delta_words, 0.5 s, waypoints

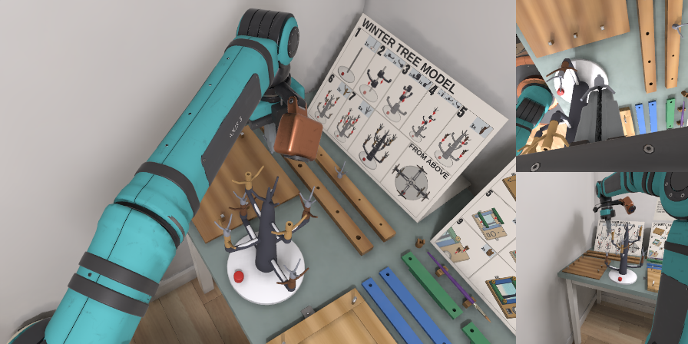R 34 682 557, 8 99 -15, 88 0 48, 3. Base. Camera 925, 0 81 58, 100 0 0

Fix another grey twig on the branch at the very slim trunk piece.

R left 44 up 67 near 88 cw 1 close 3 B500500500
